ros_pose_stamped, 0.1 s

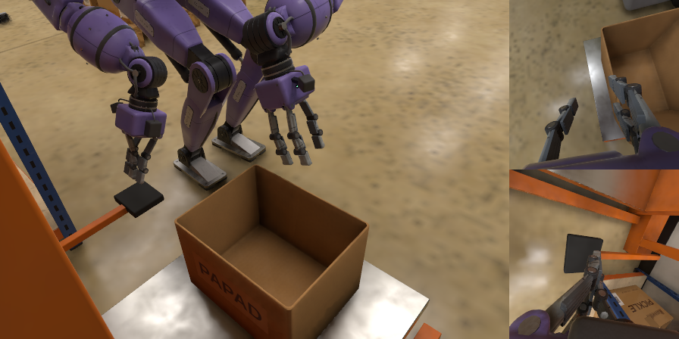R 184 -404 289, 0 -42 -91, 0 -91 42, 0. L 533 -168 386, 42 0 -91, 0 -100 0, 66. Camera 944 -707 873, -57 53 -62, 72 69 -7
right_pose: {position: {x: 0.1839, y: -0.4042, z: 0.2890}, orientation: {x: 0.976, y: 0.001, z: 0.000, w: 0.216}}
right_gripper: {position: 0.0000}
left_pose: {position: {x: 0.5327, y: -0.1675, z: 0.3859}, orientation: {x: 0.976, y: 0.000, z: 0.217, w: 0.002}}
left_gripper: {position: 0.0655}

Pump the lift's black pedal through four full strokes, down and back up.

right_pose: {position: {x: 0.1838, y: -0.4042, z: 0.2893}, orientation: {x: 0.976, y: 0.001, z: 0.000, w: 0.216}}
left_pose: {position: {x: 0.5327, y: -0.1193, z: 0.3895}, orientation: {x: 0.976, y: 0.000, z: 0.218, w: 0.002}}
left_gripper: {position: 0.0977}
